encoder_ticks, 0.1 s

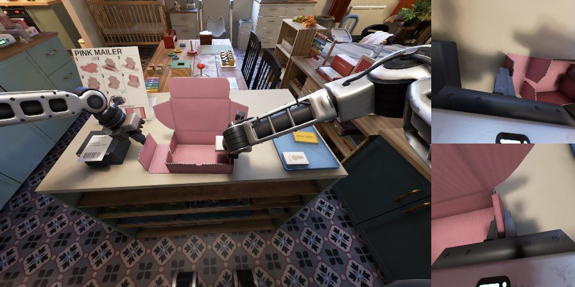R joints 92 19 -124 103 44 -62 109, 491 -68 27, 56 -2 -83, -4 -100 0, 9. L joints 92 53 -114 90 104 -50 25, 503 243 57, 16 -31 -94, -10 -95 30, 0. Torso joints 447. Base. Camera 117 -2 478, 66 -2 -75, -3 -100 0
3092,2261,637,3219,2551,1340,3285,9,3095,2653,756,3068,3227,1475,2335,0,447,0,0,2048

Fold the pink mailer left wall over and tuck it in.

3085,2258,634,3214,2546,1342,3289,0,3102,2582,695,3050,3147,1480,2440,0,446,0,0,2048
